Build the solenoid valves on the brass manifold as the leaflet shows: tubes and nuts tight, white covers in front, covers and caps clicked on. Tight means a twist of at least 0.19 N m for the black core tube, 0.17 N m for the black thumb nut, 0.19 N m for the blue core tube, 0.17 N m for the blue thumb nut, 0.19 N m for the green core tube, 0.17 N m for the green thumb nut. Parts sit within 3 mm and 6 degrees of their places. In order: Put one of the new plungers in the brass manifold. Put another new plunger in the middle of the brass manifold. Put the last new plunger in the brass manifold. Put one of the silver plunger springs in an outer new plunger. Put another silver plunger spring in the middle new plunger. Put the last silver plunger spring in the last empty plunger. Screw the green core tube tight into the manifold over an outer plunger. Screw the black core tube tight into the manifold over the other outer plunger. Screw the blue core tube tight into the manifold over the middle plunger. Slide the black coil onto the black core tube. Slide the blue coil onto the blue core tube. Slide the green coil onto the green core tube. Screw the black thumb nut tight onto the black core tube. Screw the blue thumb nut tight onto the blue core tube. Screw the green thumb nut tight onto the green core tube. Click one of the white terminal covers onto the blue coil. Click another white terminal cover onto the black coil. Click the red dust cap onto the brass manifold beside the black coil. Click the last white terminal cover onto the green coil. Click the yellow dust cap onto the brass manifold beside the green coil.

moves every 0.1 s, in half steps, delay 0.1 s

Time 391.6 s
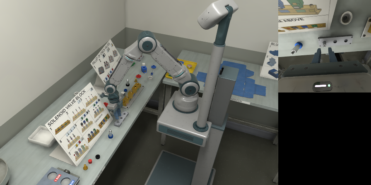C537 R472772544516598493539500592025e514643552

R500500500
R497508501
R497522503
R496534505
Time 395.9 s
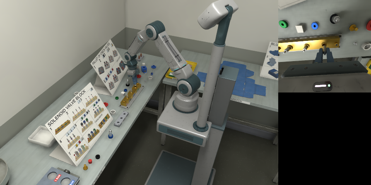C537 R498770638516598493539501592012e527646598

R499502497
R499506497
R499510497
R498512499
R500514500
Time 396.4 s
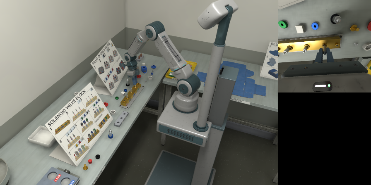C537 R497771637516598493539501592012e526646599

R500516500
R500516500
R500512500
R500508500
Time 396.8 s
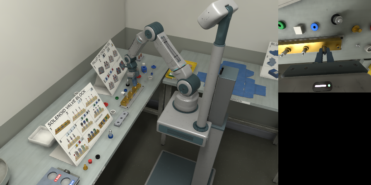C537 R497775637516598493539501592012e525648600

R500506500
hold
hold
hold
R500500500500500500514
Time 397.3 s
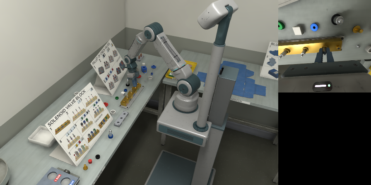C537 R497776637516598493539501592012e524649600

R500500500500500500513
hold
hold
R500492500
R500480500
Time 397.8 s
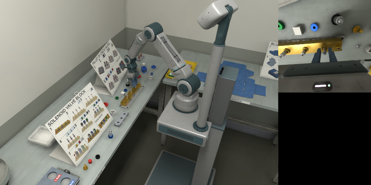C537 R497776637516598493539501592025e524649600

R502464505502502501500
R510448512501504503500
R521444529501510504500
R532456552502516507500
